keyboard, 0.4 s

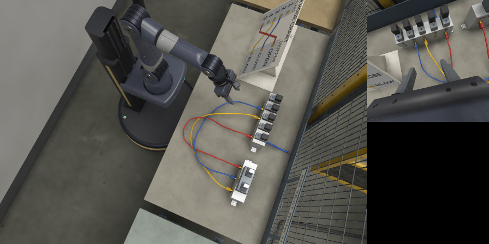R 190 1235 477, 49 84 -22, -40 -1 -92, 59. Base. Camera 2292, -2 96 28, 100 3 0

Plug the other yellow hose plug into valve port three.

esc
